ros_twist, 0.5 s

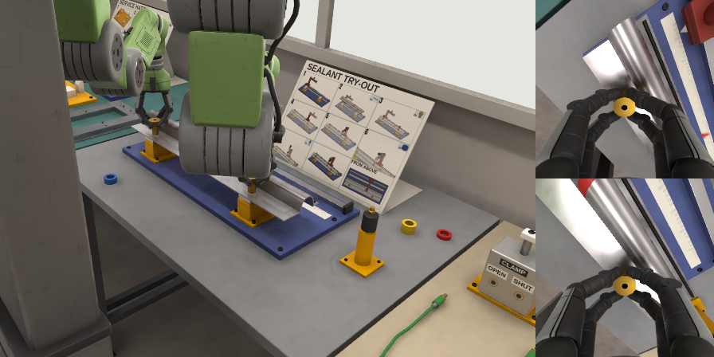R 408 150 125, 0 0 -100, 84 -54 0, 4, tips 19 -10 145, 18 10 145, -18 11 145, -18 -9 145. L 387 549 125, 0 0 -100, 88 -48 -1, 4, tips 19 9 146, 18 -12 146, -18 -12 147, -18 11 146. Base. Camera -244 -629 693, 58 65 -49, 76 -65 5

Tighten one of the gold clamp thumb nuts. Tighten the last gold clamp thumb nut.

right_twist: {linear: {x: 0.000, y: 0.000, z: -0.002}, angular: {x: 0.00, y: 0.01, z: -1.71}}
right_gripper: {position: 0.000}
right_thumb: {thumb_x: 0.000, thumb_y: 0.000, thumb_z: 0.000}
right_index: {index_x: 0.000, index_y: 0.000, index_z: 0.000}
right_middle: {middle_x: 0.000, middle_y: 0.000, middle_z: 0.000}
right_ring: {ring_x: 0.000, ring_y: 0.000, ring_z: 0.000}
left_twist: {linear: {x: 0.000, y: 0.001, z: 0.001}, angular: {x: 0.00, y: -0.01, z: -1.38}}
left_gripper: {position: 0.003}
left_thumb: {thumb_x: 0.000, thumb_y: 0.000, thumb_z: 0.000}
left_index: {index_x: 0.000, index_y: -0.001, index_z: 0.000}
left_middle: {middle_x: 0.000, middle_y: 0.000, middle_z: 0.000}
left_ring: {ring_x: 0.000, ring_y: -0.003, ring_z: -0.001}
cmd_vel: {linear: {x: 0.000, y: 0.000}, angular: {z: 0.000}}
